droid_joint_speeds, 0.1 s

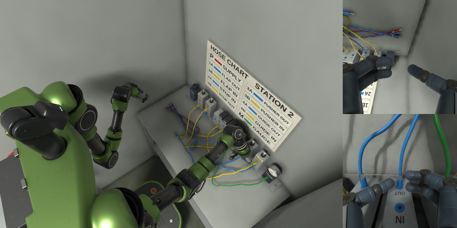R joints -13 33 60 -41 -92 -83, 681 -158 67, 11 1 -99, -11 99 0, 17, tips 0 -18 130, 12 17 131, -12 16 130. L joints 31 -10 144 -19 -85 -115, 418 419 248, 57 0 -82, 0 100 0, 24, tips 0 21 130, 12 -20 131, -12 -20 131. Torso joints 678. Base. Camera 212 -380 1277, 22 48 -85, 83 -54 -10

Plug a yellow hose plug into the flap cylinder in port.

[0.00, 0.00, 0.01, 0.00, 0.00, 0.00, 0.86, 0.000, 0.000, 0.000, 0.000, 0.000, 0.000, 0.000, 0.000, 0.000, 0.00, 0.00, 0.00, 0.00, 0.00, 0.00, 0.81, 0.000, 0.000, 0.000, 0.000, 0.000, 0.000, 0.000, 0.000, 0.000, 0.000, 0.000, 0.000, 0.00]
